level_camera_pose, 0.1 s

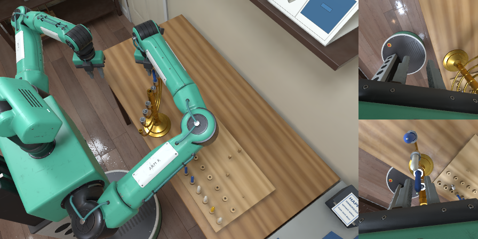R -128 829 665, 0 100 0, 97 0 -22, 24. L -374 864 689, 0 100 0, 100 0 4, 34. Base. Camera 1146, -3 88 48, 100 3 0
R468707416500600500597500478024 L407716422500600500600500504034 B500500500

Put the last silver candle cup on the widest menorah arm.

R468704416500600501597500478024
